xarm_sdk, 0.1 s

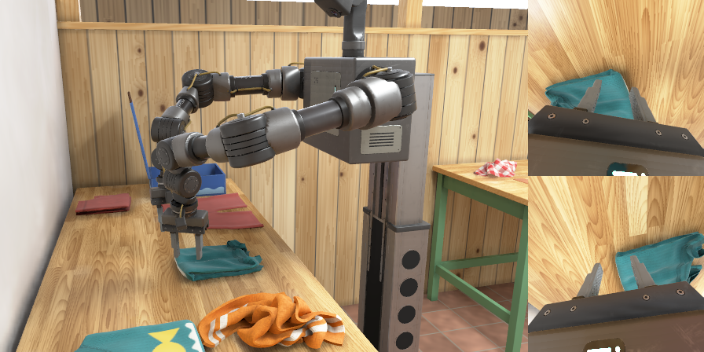R 563 -113 93, -4 12 -99, -100 -5 3, 50. L 542 87 85, -5 -14 -99, 90 -43 2, 50. Base. Camera 675 1298 590, -26 -93 -24, -96 27 0
right.set_servo_cartesian([562.6, -113.0, 93.4, 178.1, 7.2, -87.3])
right.set_gripper_position(387)
left.set_servo_cartesian([542.1, 86.6, 84.8, 179.0, 8.8, 64.1])
left.set_gripper_position(389)
base.move(0.0, 0.0, 0.0)

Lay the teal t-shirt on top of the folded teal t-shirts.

right.set_servo_cartesian([560.4, -100.2, 87.2, 178.0, 8.1, -86.8])
left.set_servo_cartesian([543.6, 85.4, 80.4, 180.3, 9.1, 73.4])
left.set_gripper_position(412)
